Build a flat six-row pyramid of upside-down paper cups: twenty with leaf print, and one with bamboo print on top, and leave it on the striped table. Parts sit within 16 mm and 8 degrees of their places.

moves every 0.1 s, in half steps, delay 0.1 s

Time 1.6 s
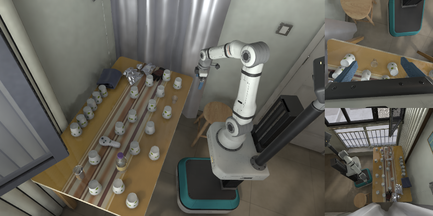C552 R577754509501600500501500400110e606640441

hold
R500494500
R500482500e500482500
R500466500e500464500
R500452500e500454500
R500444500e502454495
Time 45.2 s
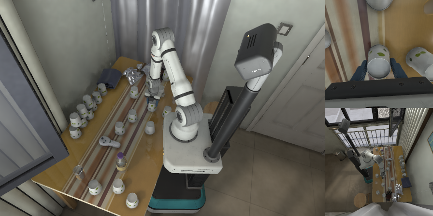C552 R502811502500600500595500470056e508660489

R489460500500500500496
R466444502
R441436504
R421436504
R413440505500498500497
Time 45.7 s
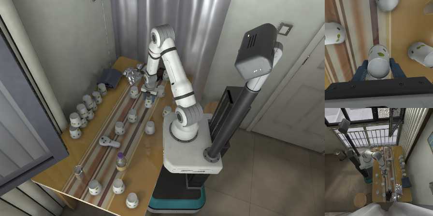C552 R491797503501600500595500470053e505650479

R408448505500500500496
R402456505500500500508
R398464505
R396472506498500501508
R395480504
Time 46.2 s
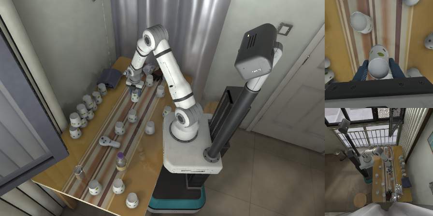C552 R465785504501600500595499470051e496647469

R395484504
R393488505
R394490506
R394490506
R393492505
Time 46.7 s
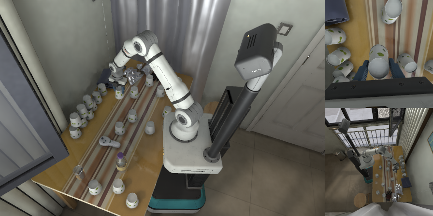C552 R440782505501600500595499470050e486653466

R393494505
R391496505
R394498506
R399502504
R421508504
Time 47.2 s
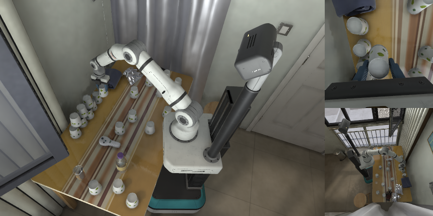C552 R410781507501600500595499470050e471669464

R447510503
R474506500
hold
R500500500
hold
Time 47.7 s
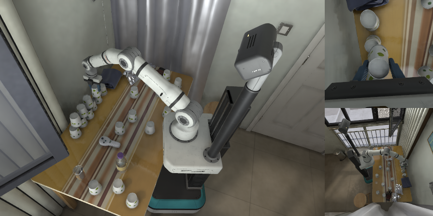C552 R402782507501600500595499470050e468675464

R498502501
R487508499
R475520498
R471532497
R476536500
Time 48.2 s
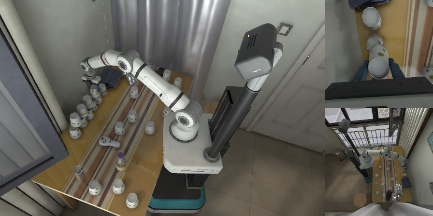C552 R399785507501600500595499470050e466678464

R487528499
R496518500501500502522
hold
R502502499
hold
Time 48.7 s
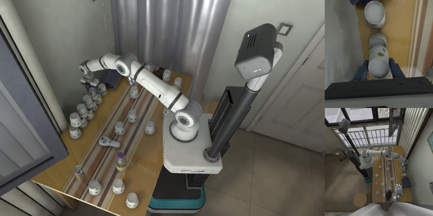C552 R396791507501600500595500470060e464685464

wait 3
R500500500
hold
hold
R500474500
R500448500
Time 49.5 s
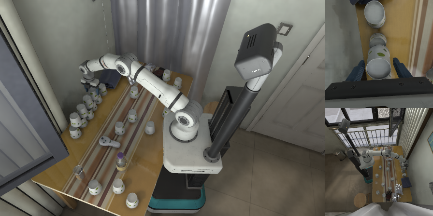C552 R396789507501600500595499470072e464684464

R505434502
R520440507
R547458519
R578478530
R598496536
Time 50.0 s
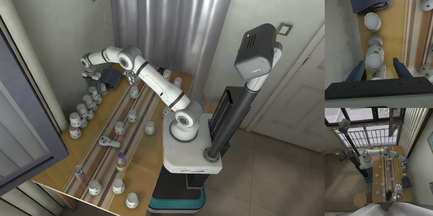C552 R406777510500600500595500470072e471671465

R605506537
R605516537
R605520537
R607522537
R606522539
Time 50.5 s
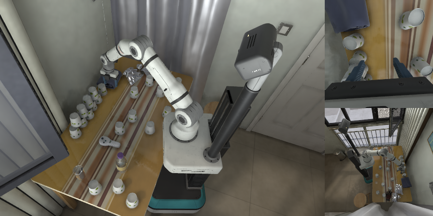C552 R430780519500600500595500470072e481662470

R605524537
R604526538
R603530536
R597532534
R576530526
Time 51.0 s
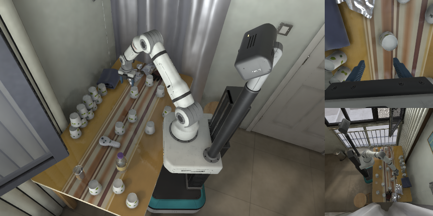C552 R460788530500600500595500470072e496659481

R554526518
R525514509
R510504502
hold
R500500500
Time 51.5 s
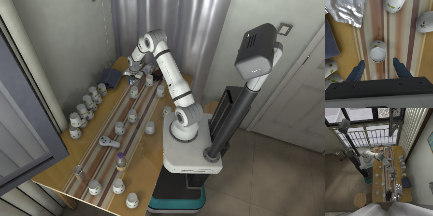C552 R467792532500600500595500470072e499661484

hold
hold
R498522501
R499546503500500500497
R499568503500500500508
R497574503500500500497
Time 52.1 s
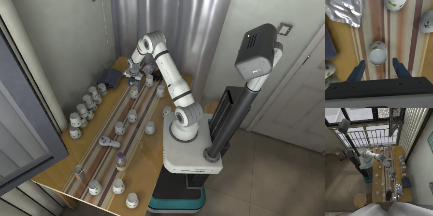C552 R467800532500600500595499470069e497667487

R500564500
R500546500
R500522500
R500508500502500499497
hold
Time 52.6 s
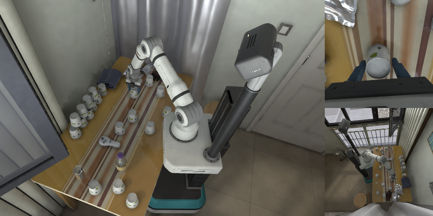C552 R467811533501600500595499470063e495675490

R499500498500500500497
hold
R502498499500500500497
hold
hold
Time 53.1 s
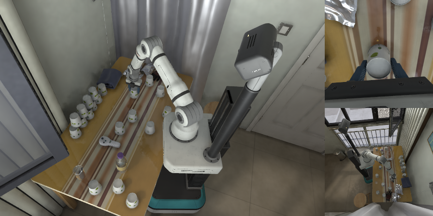C552 R467811532501600500595499470058e494675490

R500500500500500500497
R498496501
R496478500
R487456499
R463438494500500500497
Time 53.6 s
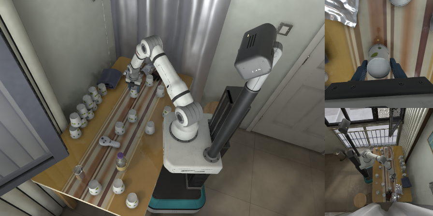C552 R466808533501600500595499470056e495673489

R435430491500500500496
R415432491
R406438490
R401446488
R397454488498500501497
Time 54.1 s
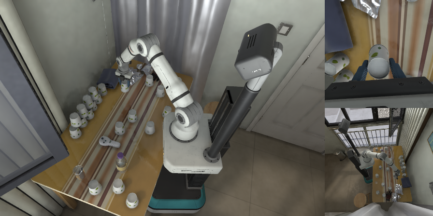C552 R444789530501600500595499470052e487666480

R394462487498500501496
R392470488500500500508
R390478488
R395486489501500502508
R415498491
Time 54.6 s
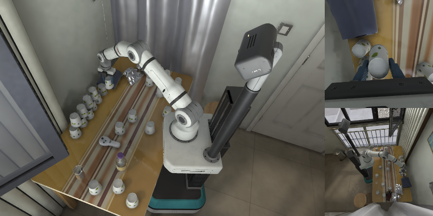C552 R416782527501600500595499470050e476675474

R440504493
R470504496
hold
hold
R501500502
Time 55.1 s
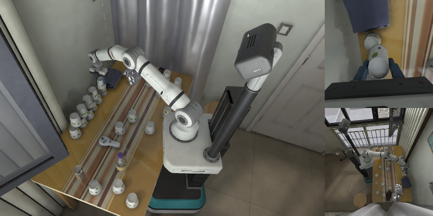C552 R408782526501600500595500470049e472681473

hold
R500500500
hold
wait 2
R487510499
R472520497
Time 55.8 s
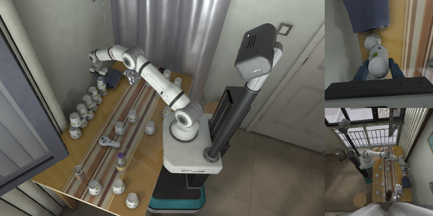C552 R408783526501600500595500470049e471682473

R468532496
R475536498
R488530498
R496518500500500500523
R500508500
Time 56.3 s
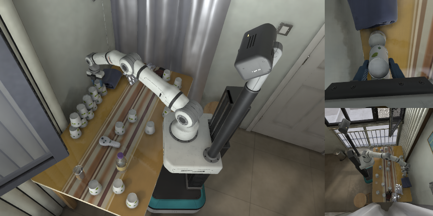C552 R402790525501600500595499470049e468692473

hold
hold
hold
hold
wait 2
R500474500
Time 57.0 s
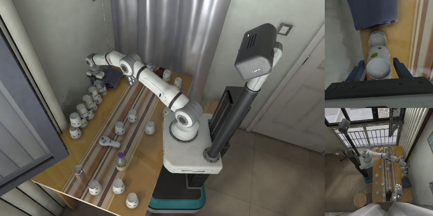C552 R402791525501600500595499470072e468692474

R500448500
R508432503
R521440508
R549456523
R580476533
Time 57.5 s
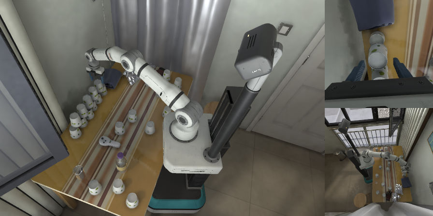C552 R405778526501600500595499470072e472681473

R601492542
R607502546
R607510546
R607514546
R609514545
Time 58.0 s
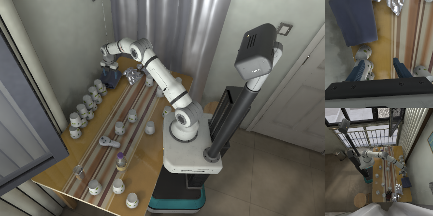C552 R431778537501600500595499470072e486670480

R609516545
R607516546
R606518544
R606518544
R606516544
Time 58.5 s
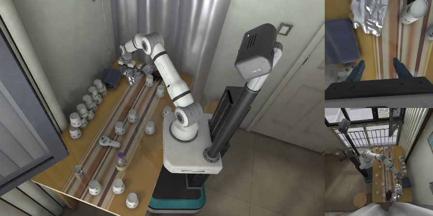C552 R456782548501600500595499470072e497667487

R605518546
R604520544
R604524544
R598526541
R580526533
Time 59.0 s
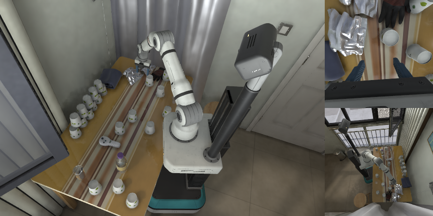C552 R484787560501600500595499470072e511668495

R553522523
R526514510
hold
hold
hold
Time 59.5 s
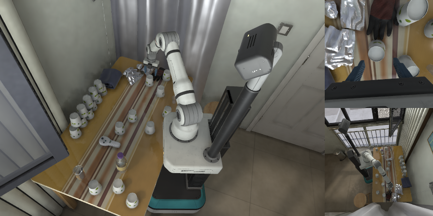C552 R497792565501600500595499470072e517671499

R500500500
R499504503
R496520506
R494542511500500500497
R495564509500500500508
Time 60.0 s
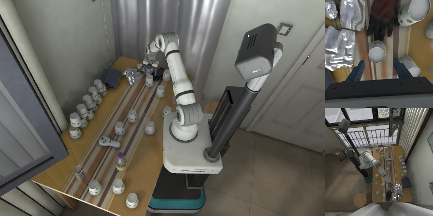C552 R496796566501600500595499470069e517675501

R497576503500500500497
R500566500
R501546502
R500522500503500501497
R500508500
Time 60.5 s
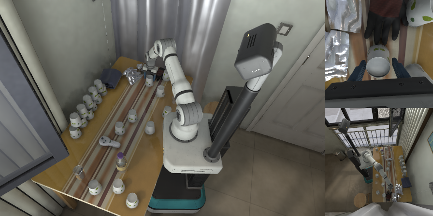C552 R496810567501600500595499470063e516686505

R500500500500500500497
hold
R500500500500500500497
hold
hold
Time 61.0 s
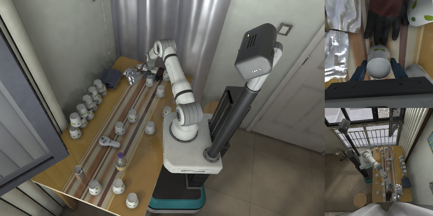C552 R496810567501600500595499470058e516686505

R497476497500500500497
R489452490
R470432471
R452426455
R434426448500500500497
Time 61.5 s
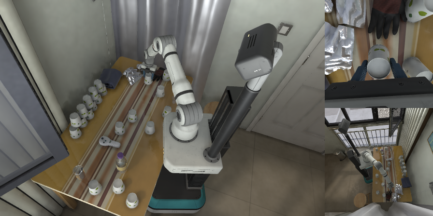C552 R491800563501600500595499470056e514678501

R423434444500500500496
R415442445498500501508
R412446447
R410450447498500501497
R407452446
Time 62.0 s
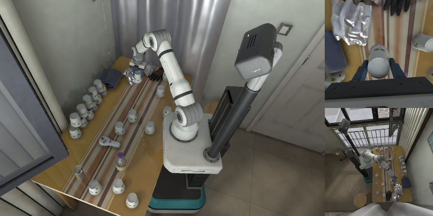C552 R468783547501600500595500470053e502662487

R405454447500500500508
R404454450
R406454449
R406456449498498501508
R404458448
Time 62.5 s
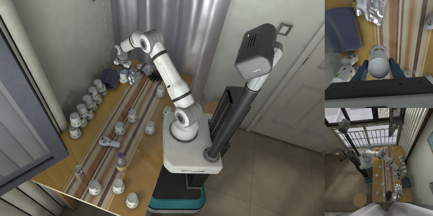C552 R443771534501600501595499470051e491658476

R402460449
R402464449
R402468449
R399480448
R402490451
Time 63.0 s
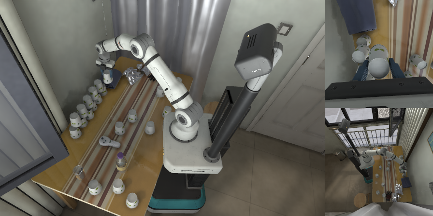C552 R420762521501600500596499470050e483659469

R422502460
R445508474
R472506486498500501508
R491502495
hold
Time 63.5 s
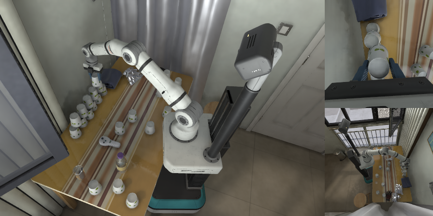C552 R404763514501600500596499470050e473667465

hold
hold
hold
R486510504
R475522508
R473534507
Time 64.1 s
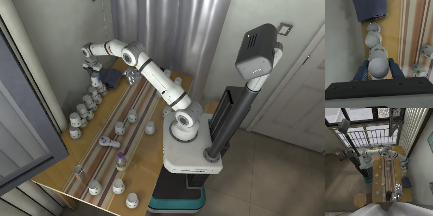C552 R403764514501600500596499470049e473668465

R481536506
R491528504
R498518501501500502522
R500508500
hold
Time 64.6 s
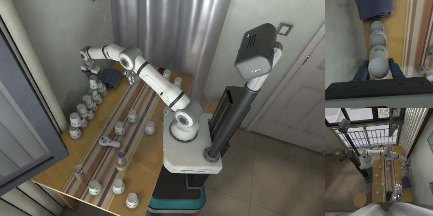C552 R399771515500600500596500470054e469676467

hold
hold
hold
hold
hold
R500474500
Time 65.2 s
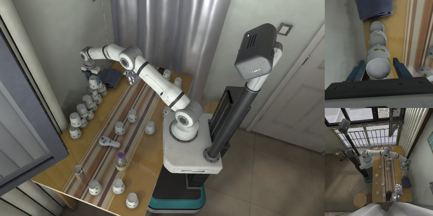C552 R399771515500600500596500470071e469676467

R502448499
R507434497
R518440490
R544458475
R571478457
